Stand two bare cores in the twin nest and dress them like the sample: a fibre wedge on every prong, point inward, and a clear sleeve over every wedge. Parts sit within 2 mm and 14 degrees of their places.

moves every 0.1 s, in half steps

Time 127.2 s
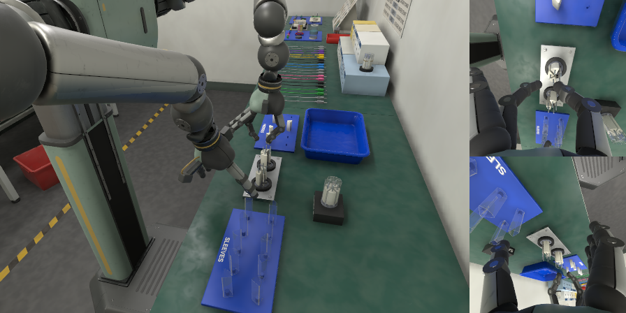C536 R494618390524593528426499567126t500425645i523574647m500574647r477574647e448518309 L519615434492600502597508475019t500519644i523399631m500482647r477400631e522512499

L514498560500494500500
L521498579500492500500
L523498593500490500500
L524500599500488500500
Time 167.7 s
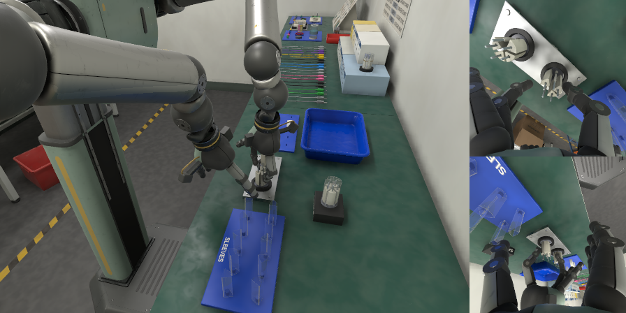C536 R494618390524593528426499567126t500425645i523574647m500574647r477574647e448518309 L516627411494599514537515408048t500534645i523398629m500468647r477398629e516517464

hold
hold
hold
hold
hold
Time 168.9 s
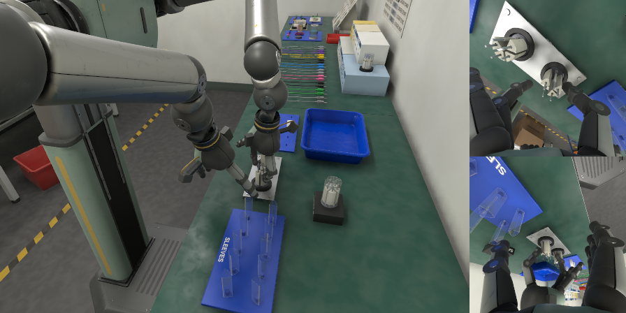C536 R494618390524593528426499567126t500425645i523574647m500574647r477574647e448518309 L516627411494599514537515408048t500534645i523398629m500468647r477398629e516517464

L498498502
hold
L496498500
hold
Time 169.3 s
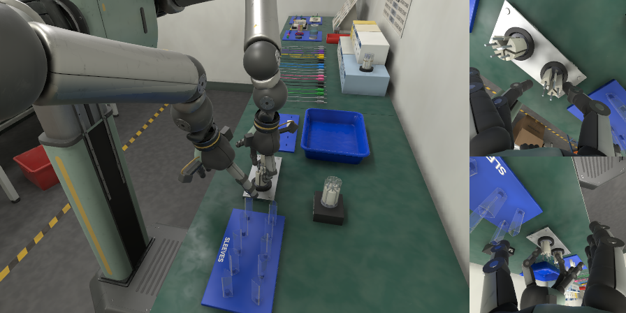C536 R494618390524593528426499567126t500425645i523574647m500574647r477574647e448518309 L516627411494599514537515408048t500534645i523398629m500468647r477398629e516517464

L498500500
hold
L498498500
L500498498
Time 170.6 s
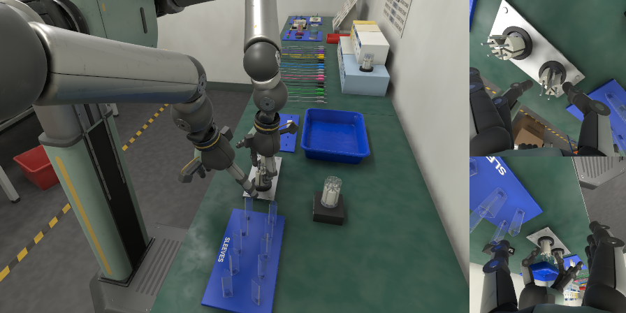C536 R494618390524593528426499567126t500425645i523574647m500574647r477574647e448518309 L516627410494599514537515408048t500534645i523398629m500468647r477398629e515517463

L498484500
L498480502
L500478502
L500472502
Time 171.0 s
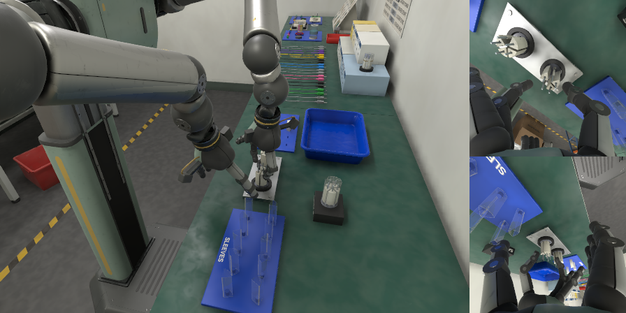C536 R494618390524593528426499567126t500425645i523574647m500574647r477574647e448518309 L516623410494599514537515408048t500534645i523398629m500468647r477398629e515515464

L498464502
L496460502
L496462502
L498476500
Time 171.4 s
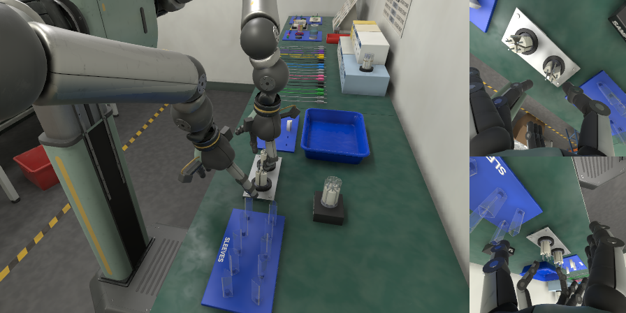C536 R494618390524593528426499567126t500425645i523574647m500574647r477574647e448518309 L516615410494599514537515408048t500534645i523398629m500468647r477398629e514510465

hold
hold
hold
L501498518500496500500t500496500m500504500
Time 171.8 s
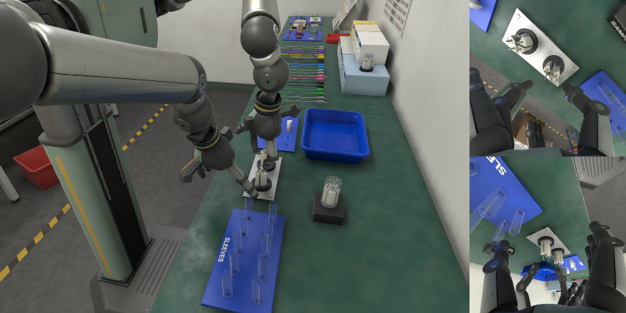C536 R494618390524593528426499567126t500425645i523574647m500574647r477574647e448518309 L516615410494599514537515408048t500534645i523398629m500468647r477398629e514509465

L503496532498492500500t500493500m500507500
L506496548498486498500t500489500m500510500
L508498558500478498500t500497499m500505499
L510500562498470498500t500493498i500504504m500510497r500505504
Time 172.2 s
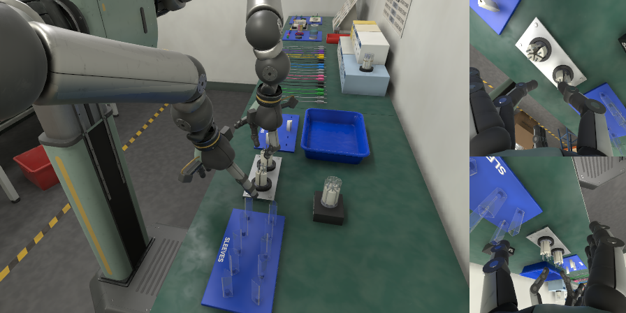C536 R494618390524593528426499567126t500425645i523574647m500574647r477574647e448518309 L518615419494599512547514413033t500526645i523398629m500476647r477398629e518509475

L512500564498468498500t500498500i500500499m500502500r500500499
L510500564498468498500t500498500i500499499m500501500r500499499
L508498564500468498500t500496499i500501501m500504499r500501501e510498564
L510498564500466498500t500499501i500498499m500500501r500498499
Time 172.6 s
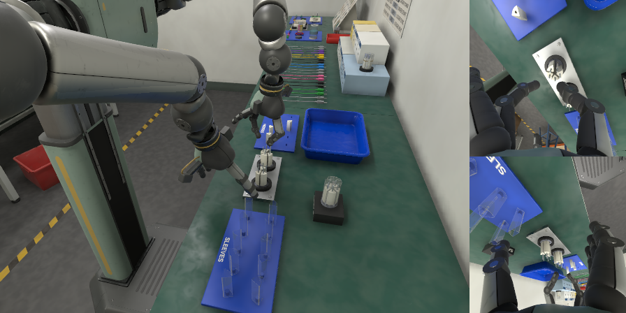C536 R494617390524593528426499567126t500425645i523574647m500574647r477574647e448518308 L520615434493599509569512429025t500523644i523398630m500481645r477399630e521510491

L514498560498466496500t500498500i500500501m500502500r500500501
L514500562498466498500t500501501i500499499m500498502r500498499
L514498562498468498500t500500501
L514500562500468498500m500499500
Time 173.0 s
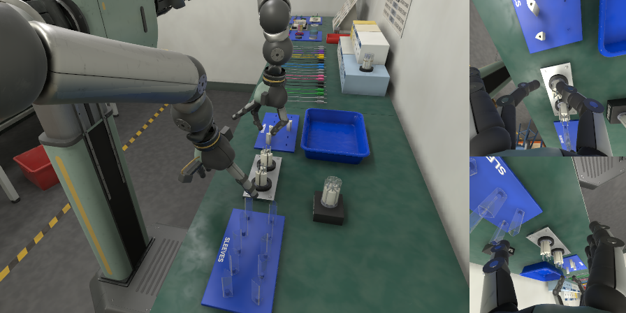C536 R494618390524593528426499567126t500425645i523574647m500574647r477574647e448518308 L523615447493600505585509449026t500523645i523398630m500479647r477398630e521511506

L514500560500468498500
L510500560500468498500
L508500560498466496500t500500499r500498498e486502563
L510500560498466496500
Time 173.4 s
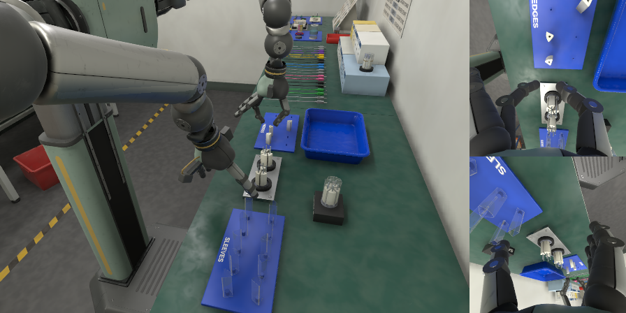C536 R494618390524593528426499567126t500425645i523574647m500574647r477574647e448518308 L526615460494600503596507472026t500523645i523398629m500479646r477399631e519512521

L508500558498468498500
L508508556500472498500
L508516548500478498500
L505526542500482498500
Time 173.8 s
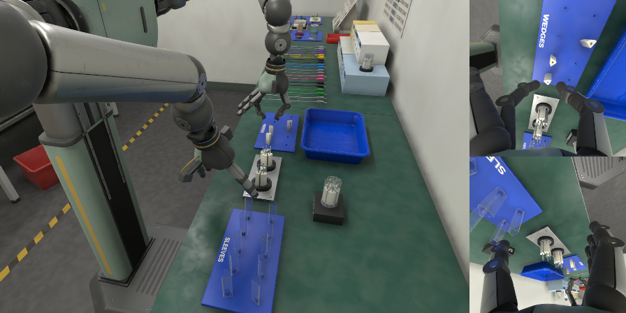C536 R494617390524593528426499567126t500425645i523574647m500574647r477574647e448518308 L528618471495600501600505491026t500523645i523398629m500479646r477399631e515514533

L503532536500486498500
L503528528500490500500
L503522520500494500500
L500510510
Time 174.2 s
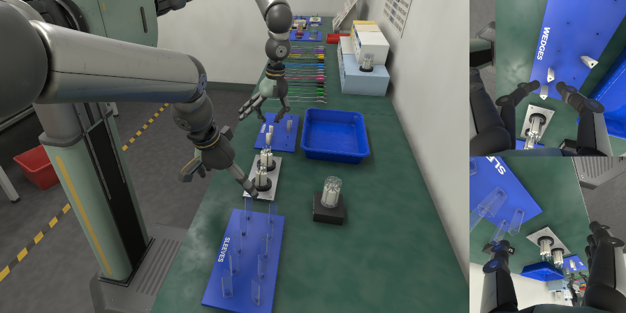C536 R494618390524593528426499567126t500425645i523574647m500574647r477574647e448518308 L528624477495600500600505498026t500523645i523398629m500479646r477399631e514518538

L498502504
L498498500
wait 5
L498498498
hold
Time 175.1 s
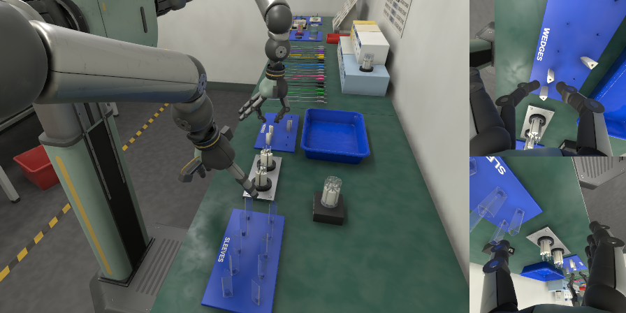C536 R494618390524593528426499567126t500425645i523574647m500574647r477574647e448518309 L528624477495600500600505498026t500523645i523398629m500479646r477399631e514519538

hold
hold
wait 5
L500510502
L502522502498500500500
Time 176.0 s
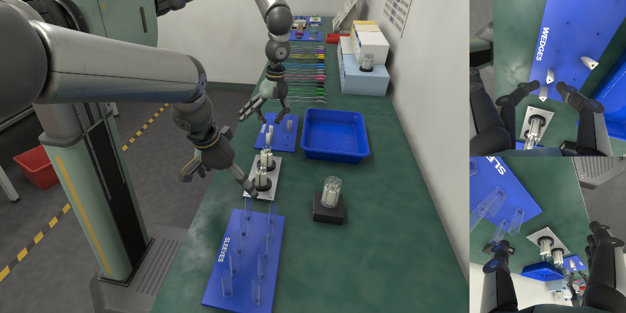C536 R494617390524593528426499567126t500425645i523574647m500574647r477574647e448518309 L529626477495600500600505498026t500523645i523398629m500479646r477399631e514519538

L502526502
L500524500
L500520500e506506490
L498516500
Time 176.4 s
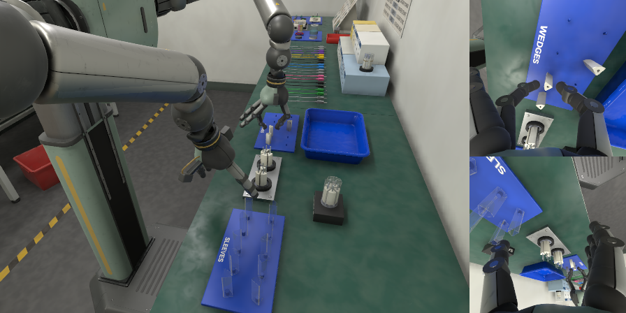C536 R494618390524593528426499567126t500425645i523574647m500574647r477574647e448518309 L529631477495600500600505498026t500523645i523398629m500479646r477399631e515522537

L498508500
hold
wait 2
Lt500497500m500503500r500498498
Lt500494500m500506500
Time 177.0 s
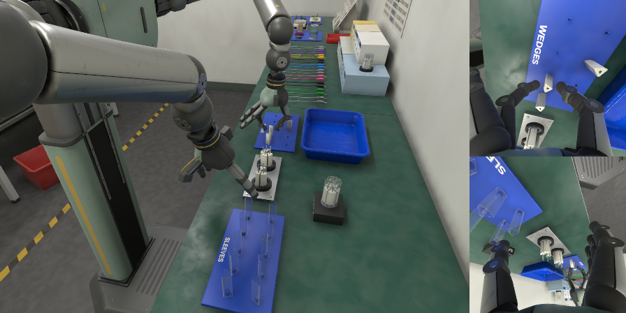C536 R494617390524593528426499567126t500425645i523574647m500574647r477574647e448518309 L529632477495600500600505498026t500523645i523398629m500479646r477399631e515522537

Lt500491500m500509500
Lt500496500m500504500r500498498
Lt500496500m500504500
Lt500499500m500501500
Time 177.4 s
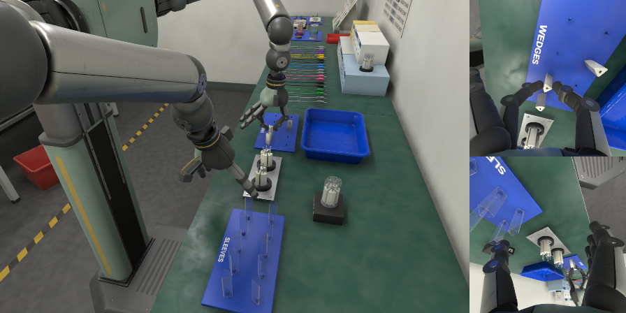C536 R494618390524593528426499567126t500425645i523574647m500574647r477574647e448518308 L529632477495600500600505498013t500517645i523398629m500486646r477400631e515522537

Lt500496499i500502502m500506498r500499499
Lt500495498i500506505m500510496r500503502
Lr500506505
Lt500494498i500506505r500507505
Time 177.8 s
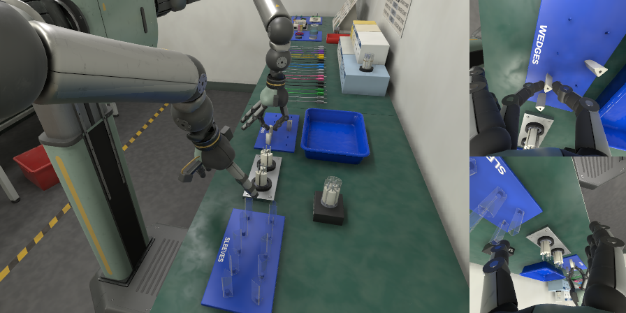C536 R494618390524593528426499567126t500425645i523574647m500574647r477574647e448518308 L529632477495600500600505498009t500515644i523403634m500489646r477406636e515522537

Li500506505r500505503
Li500507505m500507498r500504502
Li500507505r500506504
Lr500507504
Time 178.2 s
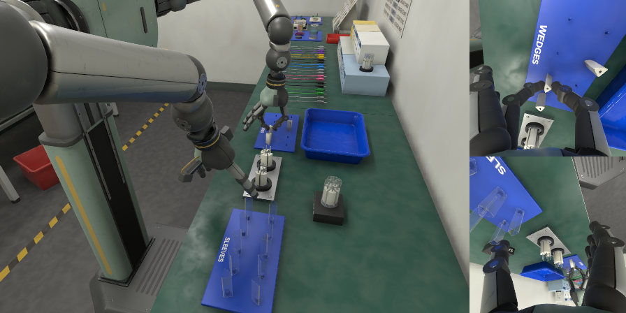C536 R494618390524593528426499567126t500425645i523574647m500574647r477574647e448518308 L529632477495600500600505498008t500514644i523409639m500489646r477411639e515522537

Lt500495498i500504503m500508497r500507504
L498496500
L498490500i500501501r500504502
L496484500
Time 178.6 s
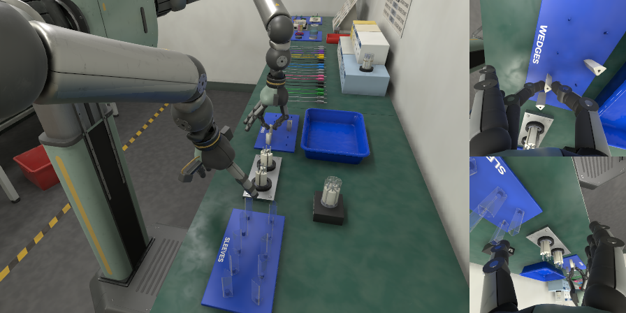C536 R494618390524593528426499567126t500425645i523574647m500574647r477574647e448518308 L529630477495600500600505498007t500514644i523413641m500489646r477418644e515522537

L496478498i500499499r500503501
L498472498
L500466498r500503501
L498460496
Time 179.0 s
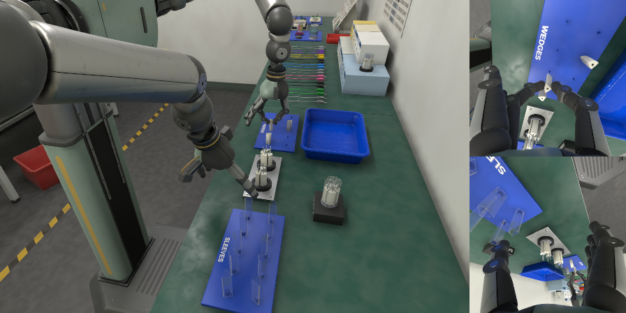C536 R494618390524593528426499567126t500425645i523574647m500574647r477574647e448518308 L529624476495600500600505498007t500514644i523416643m500489646r477421645e514519538

L494452488500504500500
L491444472500508500500
L488440454500512500500
L482452437500518500500e516464441
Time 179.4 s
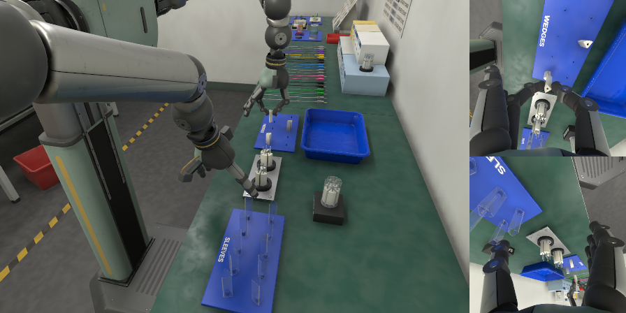C536 R494617390524593528426499567126t500425645i523574647m500574647r477574647e448518309 L527612469495600500599504491007t500514644i523416643m500489646r477422645e514513535

L477476423502522500500
L475490413500526500500
L475498409500526500500
L477500409500526500500
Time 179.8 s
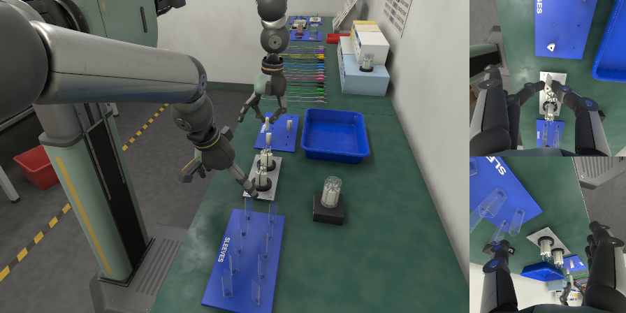C536 R494618390524593528426499567126t500425645i523574647m500574647r477574647e448518309 L523611452495600501597505474007t500514644i523416643m500489646r477422645e519509517

L477500407498528500500
L477496407498528500500e505494404
L475494409500526498500
L475492405500526498500
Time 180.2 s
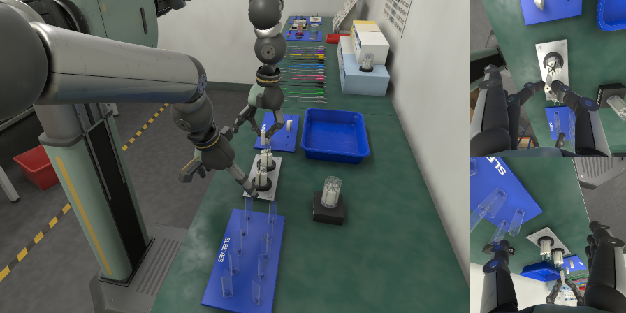C536 R494618390524593528426499567126t500425645i523574647m500574647r477574647e448518309 L518610429496600502588504453007t500514644i523416643m500489646r477422645e521508496

L475496403498526500500
L479502419498522500500
L486510450500512500500
L491512474
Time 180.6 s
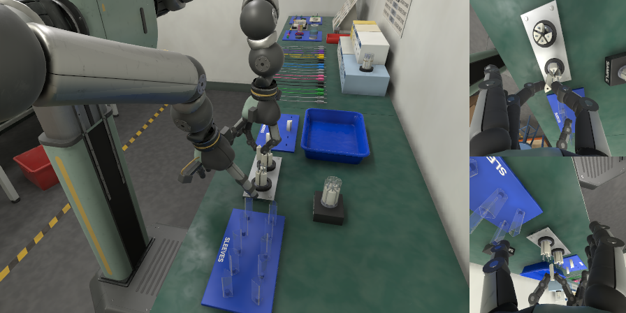C536 R494618390524593528426499567126t500425645i523574647m500574647r477574647e448518309 L515611413496600503581505442007t500514644i523416643m500489646r477422645e519509479

L494510486498502498500
L496504494
hold
hold
hold
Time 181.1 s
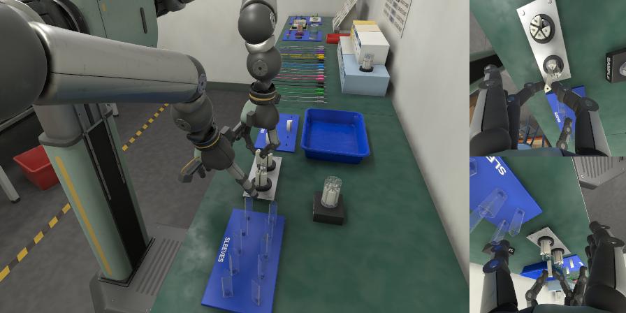C536 R494618390524593528426499567126t500425645i523574647m500574647r477574647e448518309 L514612411497600502581504441007t500514644i523416643m500489646r477422645e518511476

hold
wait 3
L498500504
L498500506
hold
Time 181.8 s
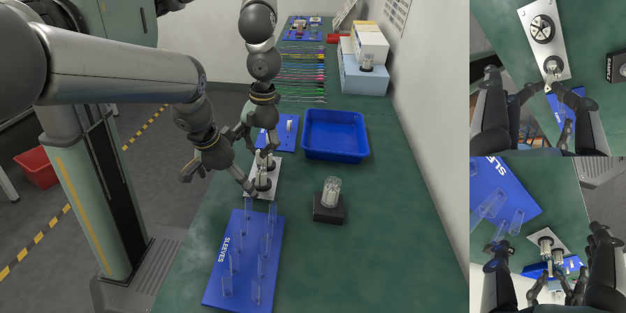C536 R494618390524593528426499567126t500425645i523574647m500574647r477574647e448518309 L514613412497600502581504441007t500514644i523416643m500489646r477422645e519511477

hold
L498498502
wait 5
L498500504500502502500
L500500504502504504500
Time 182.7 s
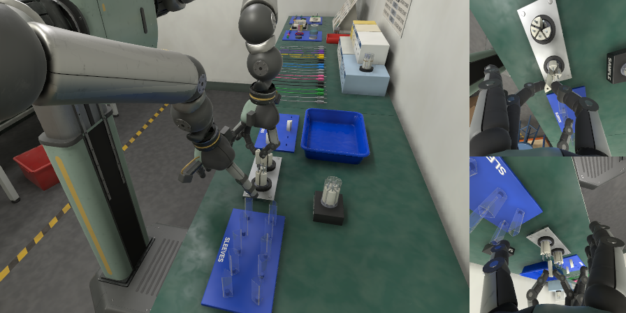C536 R494618390524593528426499567126t500425645i523574647m500574647r477574647e448518309 L514613412496600503580505440007t500514644i523416643m500489646r477422645e519511477

L500502504502504504500
L500502504502502502500
hold
hold
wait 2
